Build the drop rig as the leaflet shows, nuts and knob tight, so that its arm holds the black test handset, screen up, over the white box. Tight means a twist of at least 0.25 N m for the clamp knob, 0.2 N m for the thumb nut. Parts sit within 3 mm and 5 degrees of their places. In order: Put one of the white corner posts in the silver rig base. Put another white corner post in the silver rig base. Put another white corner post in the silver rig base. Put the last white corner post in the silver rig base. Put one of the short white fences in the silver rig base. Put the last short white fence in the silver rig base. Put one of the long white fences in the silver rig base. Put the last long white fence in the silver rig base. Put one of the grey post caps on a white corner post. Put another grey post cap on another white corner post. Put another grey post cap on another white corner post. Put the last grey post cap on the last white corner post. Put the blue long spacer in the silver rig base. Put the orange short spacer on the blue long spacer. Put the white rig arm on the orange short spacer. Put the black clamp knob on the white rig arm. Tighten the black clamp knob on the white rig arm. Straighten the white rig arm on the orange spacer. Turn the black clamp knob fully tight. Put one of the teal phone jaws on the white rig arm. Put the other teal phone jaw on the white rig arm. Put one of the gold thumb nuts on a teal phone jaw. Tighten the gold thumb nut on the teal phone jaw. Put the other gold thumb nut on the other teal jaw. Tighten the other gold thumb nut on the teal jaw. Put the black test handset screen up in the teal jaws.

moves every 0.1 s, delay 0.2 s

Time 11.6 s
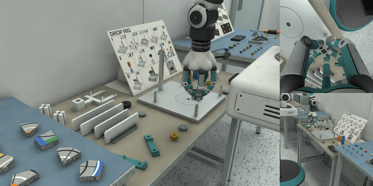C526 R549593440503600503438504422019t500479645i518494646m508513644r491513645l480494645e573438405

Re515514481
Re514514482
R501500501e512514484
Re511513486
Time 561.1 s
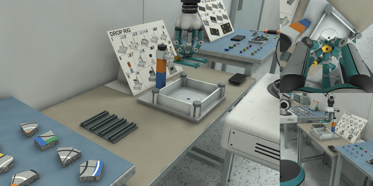C526 R546571491500600500556500417025t500480646i520493647m511518645r487515647l483495647e581457410

Rm504504501r497506499l492496500
Rl494497500
Ri502500500m501501501r499503500
Rm500499501l499500500
hold
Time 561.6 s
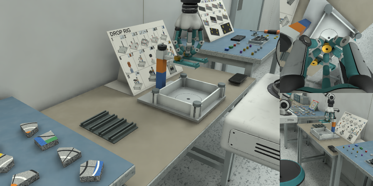C526 R546571491500600500556500417034t500475646i523492647m515521646r485520646l477492646e581457410

R501500500500492500500
R501500500500481500500
R501500499500467500500
R501499499500455501500
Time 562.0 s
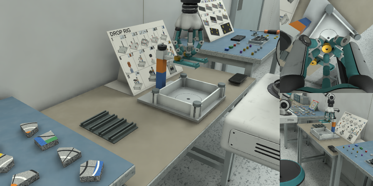C526 R546571491500600500563500422035t500475646i524492647m515521647r485521646l476492647e581458410

R501499499500450501500
R501500499500449500500
R501500500500448500500
R501499500500448500500
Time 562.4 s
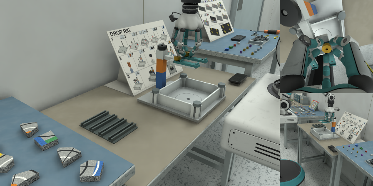C526 R546571491500600500597500478035t500475646i524492647m515520647r485521646l476492647e581457410

R501498500500448500500
R501499499500448500500
R501499499500448500500
R501499499500448500500
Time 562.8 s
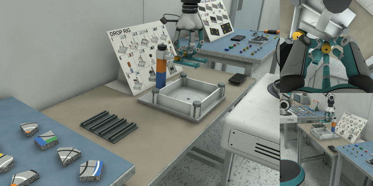C526 R546571491500600500585500553035t500475646i524492647m515520647r485521646l476492647e581458410

R501499500500448500500
R501500500500448500500
R501500500500450500500
R501499499500459500500
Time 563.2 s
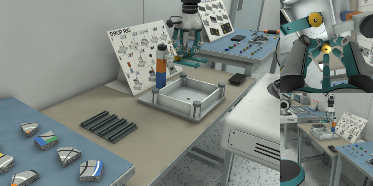C526 R546571491500600500523500597035t500475646i524492647m515520647r485521646l476492647e581458410

R501498499500471500500
R501499499500485500500
hold
hold
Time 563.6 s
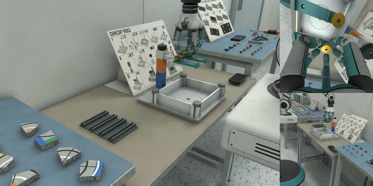C526 R547571491500600500469500595035t500475646i524492647m515520647r485521646l476492647e581457410

hold
Rt500503500i496501500m497496500r502498500l504501500
Rt500504500i495501500r503497500l505501500
Rm497495500r503496500l505501500
Rt500504501i495502500m497495500r503496501l505502500
Rt500504501i495502500m497495500r503496500l506502500
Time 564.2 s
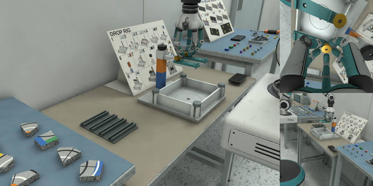C526 R547571491500600500468500595030t500477646i522493647m513518647r486520646l478493647e581458410

Rt500499500i495502500m499499499r503496500l506502499
Ri499500499r503495499l507501499
Rr500499500l508501499
R501500499500505501500t500505499i493502497m496494498r503496498l506501497
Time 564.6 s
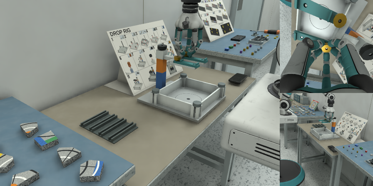C526 R547571491500600500468500595023t500480648i519494648m512516648r489516647l481495648e581457410

R500499499500514501500t500509497i488504495m492490495r506492495l511503494
R500499499500526500500t500512495i483506491m489486491r509488491l515504490
R500499499500537500500t500508497i486505493m491489493r508490493l514503492
R500499499500543500500t500506497i488504494m493491494r506492494l512502493
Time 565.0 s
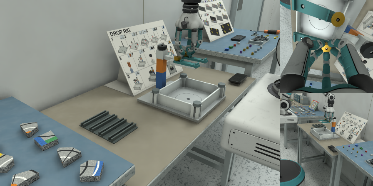C526 R547571491500600500477500597020t500482646i518494647m511514647r490514647l482496648e581457410

R501499499500544500500t500507496i487504493m492490493r507491494l513502493
R501500499500544500500t500508496i486505492m491489493r508490493l515503492
R501500499500544501500t500509495i484505491m490488492r509489492l516503491
R500500499501544501500l515503492
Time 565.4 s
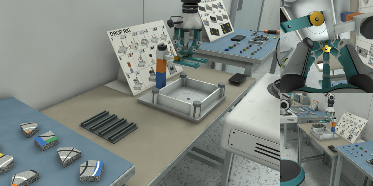C526 R547571491500600500536500593019t500482646i517494647m511514647r490514646l482496647e581458410

R500500499500544500500
R500500500500544500500l515502493
R500500500500544500500
R500500500500544500500
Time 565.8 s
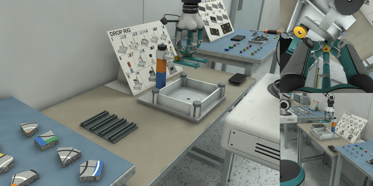C526 R547571491500600500590500544019t500483646i517494647m511514647r490514646l482496647e581457410

R500500500500544500500r509489493l516502492
R500500500500544500500
R500500500500544500500
R500499500500538500500
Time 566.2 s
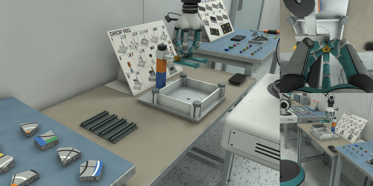C526 R547571491500600500599500487019t500483646i517494647m511514647r490514646l482496647e581458410

R500499500501529500500
R500499500501518500500
hold
hold
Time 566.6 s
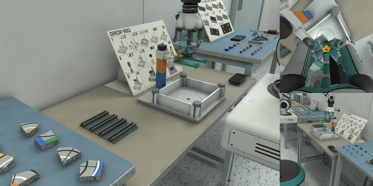C526 R547571491500600500575500434019t500483646i517494647m511514647r490514647l482496647e581457409

R500499500500501501500m489488491
R500500500500507501500
R500500500500513500500
R500499500500515500500
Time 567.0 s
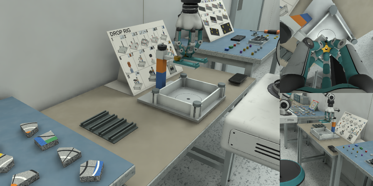C526 R547571491500600500572500431019t500483646i517494647m511514647r490514646l482496647e581457409

R500499500500515500500
R500499500500510500500
hold
hold
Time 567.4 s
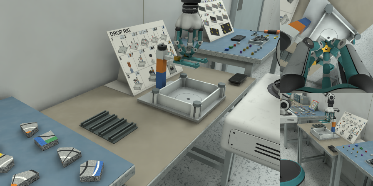C526 R547571491500600500555500416019t500483646i517494647m511514647r490514646l482496647e581457410

Rt500506497i488503494m491491494r506492495l512501494
Rt500502499i496501498m497497498r502497498l504500498
Rt500499500i501500500m500501500r500501500l499500500
hold
Rt500499500m500501500r499500500
Rt500499500i500500499m500501500r499500500l499499500
Rt500497500i502499500m502502500r498502500l497498500
Rt500493500i507497499m505507499r495506499l492496499
Rt500490500i510496499m507511499r494508499l491496499
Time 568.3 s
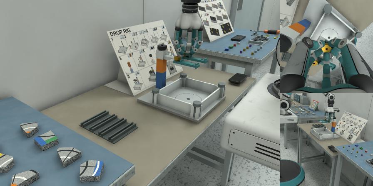C526 R546571491500600500554500416023t500480646i519494647m512515647r488516647l480496648e581458410

Rt500488500i511496499m508513499r493509499l490495499
Rt500489500i510497500m506510500r494509500l491496500
Rt500494500m503505500
Rm501501501
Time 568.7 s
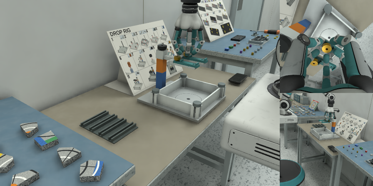C526 R546571491500600500554500416042t500471646i527491646m518524646r483523646l472492646e581458410

hold
hold
R501494499
R501487499
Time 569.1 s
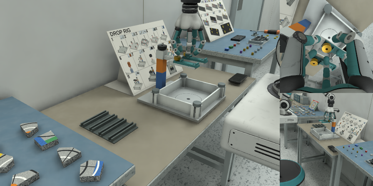C526 R546571491500600500554500416055t500465646i534489646m521529647r479529646l466489647e581458410

R501480499
R501477499500498500500
R501485500500489500500
R501494501500478500500
